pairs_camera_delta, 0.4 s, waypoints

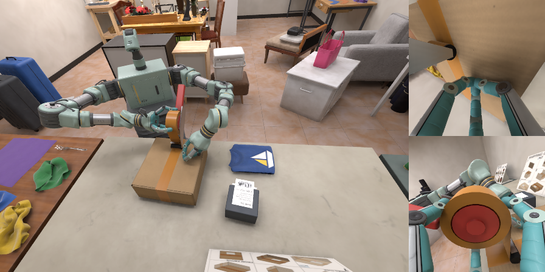R -138 -58 828, 98 9 -19, -7 99 11, 100, tips 0 -60 147, 52 25 147, -49 25 147. L -79 97 822, -56 71 43, 77 25 59, 0, tips 0 2 144, 4 -6 147, -6 -6 147. Base. Camera 1561, -7 -70 -71

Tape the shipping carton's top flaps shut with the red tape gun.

R: position x=+5 y=-13 z=+18 rotation rx=-2.5 ry=-0.1 rz=+0.3 grip=-15 thumb thumb_x=+0 thumb_y=+34 thumb_z=-4 index index_x=-34 index_y=-20 index_z=-7 middle middle_x=+26 middle_y=-27 middle_z=-8 | L: position x=-1 y=+9 z=+8 rotation rx=+0.7 ry=+0.3 rz=-0.3 grip=+39 thumb thumb_x=+0 thumb_y=-21 thumb_z=-16 index index_x=-33 index_y=+22 index_z=-32 middle middle_x=+32 middle_y=+22 middle_z=-31 | base forward=+0 left=+0 turn_left=+0.0
